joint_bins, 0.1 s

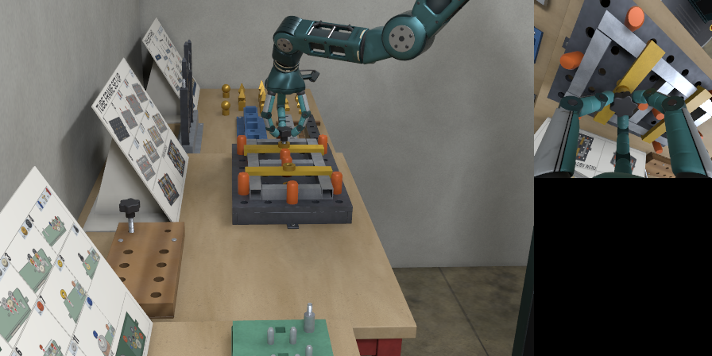R joints 30 31 61 -30 -71 -121, 494 -294 78, 0 6 -100, -10 99 6, 32, tips 0 -23 152, 21 12 152, -21 12 152. Torso joints 837. Base. Camera 606 1304 599, -4 -93 -37, -100 4 1

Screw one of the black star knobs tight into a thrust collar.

131 136 115 132 111 166 29 128 127 129 128 128 128 127 129 129 128 128 128 128
